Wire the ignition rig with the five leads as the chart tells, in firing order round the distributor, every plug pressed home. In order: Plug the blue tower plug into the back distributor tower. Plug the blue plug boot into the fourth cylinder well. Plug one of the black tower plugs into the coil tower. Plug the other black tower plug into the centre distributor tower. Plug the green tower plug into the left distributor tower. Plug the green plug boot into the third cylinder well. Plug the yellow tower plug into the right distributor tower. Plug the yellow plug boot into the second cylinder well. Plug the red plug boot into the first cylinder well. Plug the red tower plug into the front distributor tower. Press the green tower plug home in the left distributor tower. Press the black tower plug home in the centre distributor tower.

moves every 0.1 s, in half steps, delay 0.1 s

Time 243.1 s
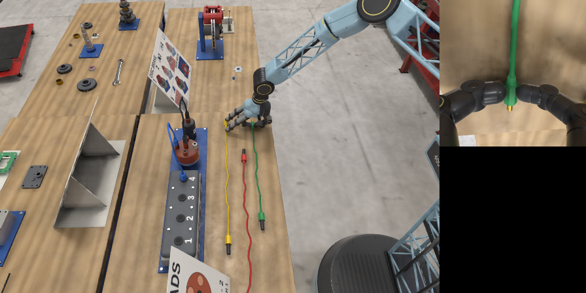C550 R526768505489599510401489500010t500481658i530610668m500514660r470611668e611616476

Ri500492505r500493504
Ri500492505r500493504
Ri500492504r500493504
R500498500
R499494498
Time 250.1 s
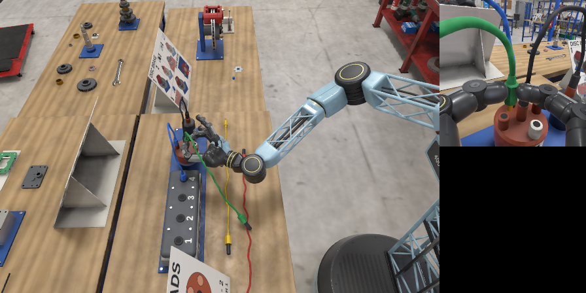C550 R458726448416503554554499584008t500482658i530594676m500513661r470594676e606683471

hold
R500502500
hold
hold
hold
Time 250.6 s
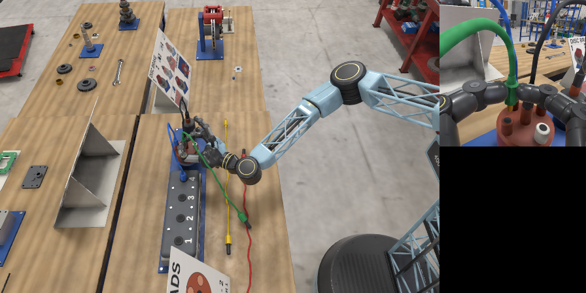C550 R457727448416503555555500584008t500482658i530594676m500513661r470594676e604682470

R499506498501502498500
R496514495501502496500
R496518493
R499514496
R502510499
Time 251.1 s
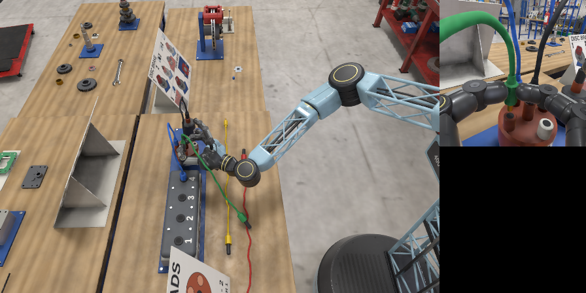C550 R456729448417505555555498583008t500482658i530594676m500513661r470594676e603682469

R500508500
hold
R500502500
hold
hold
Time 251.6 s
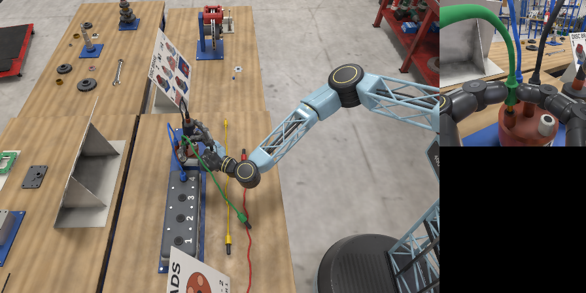C550 R456731448417505555555498583008t500482658i530594676m500513661r470594676e603683469

Rt500514492m500475481r500501500
R502500501t500516491m500472479
R502502501m500472478
R502504501
R500506500
